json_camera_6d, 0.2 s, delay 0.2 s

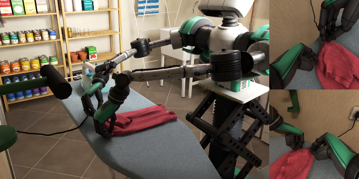R -147 95 969, 32 92 -23, -77 12 -63, 0, tips 16 43 122, 22 57 125, 5 55 125, -12 51 122, -28 53 109. L -95 156 912, 21 86 47, 94 -30 14, 0, tips 16 -45 121, 21 -58 125, 4 -55 123, -12 -54 122, -27 -56 109. Base. Camera 1388, -2 -92 -38
{"right": {"position": [-0.147, 0.095, 0.969], "rotation": [0.550, -0.379, -0.744, -0.770, 0.115, -0.628], "gripper": 0.000, "thumb": [0.016, 0.043, 0.122], "index": [0.022, 0.057, 0.125], "middle": [0.005, 0.055, 0.125], "ring": [-0.012, 0.051, 0.122], "little": [-0.028, 0.053, 0.109]}, "left": {"position": [-0.095, 0.156, 0.912], "rotation": [-0.261, -0.409, 0.874, 0.942, -0.305, 0.139], "gripper": 0.000, "thumb": [0.016, -0.045, 0.121], "index": [0.021, -0.058, 0.125], "middle": [0.004, -0.055, 0.123], "ring": [-0.012, -0.054, 0.122], "little": [-0.027, -0.056, 0.109]}, "base": [0.000, 0.000, 0.000]}

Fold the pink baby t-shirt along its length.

{"right": {"position": [-0.148, 0.095, 0.967], "rotation": [0.535, -0.355, -0.767, -0.760, 0.194, -0.620], "gripper": 0.000, "thumb": [0.017, 0.057, 0.116], "index": [0.021, 0.045, 0.121], "middle": [0.005, 0.051, 0.123], "ring": [-0.012, 0.051, 0.122], "little": [-0.028, 0.053, 0.109]}, "left": {"position": [-0.094, 0.153, 0.910], "rotation": [-0.269, -0.425, 0.864, 0.943, -0.301, 0.146], "gripper": 0.000, "thumb": [0.017, -0.054, 0.117], "index": [0.020, -0.049, 0.122], "middle": [0.004, -0.054, 0.123], "ring": [-0.012, -0.053, 0.122], "little": [-0.027, -0.056, 0.109]}, "base": [0.000, 0.000, 0.000]}
